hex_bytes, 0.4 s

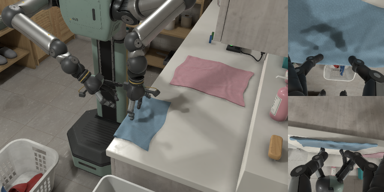R -103 802 975, 75 62 -21, 17 13 98, 36, tips 0 -27 145, 23 103 129, 0 26 146, -23 103 129. L -10 821 939, -1 100 -1, -36 -1 -93, 55, tips 0 37 145, 23 -103 129, 0 -36 147, -23 -100 131. Camera 1759, 2 62 79, 100 -3 0

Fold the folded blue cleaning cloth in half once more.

801807802800800800B918008008008008008008008008008008008007F97FC8EF7F58007E78DF800800800800800800800800800800800800
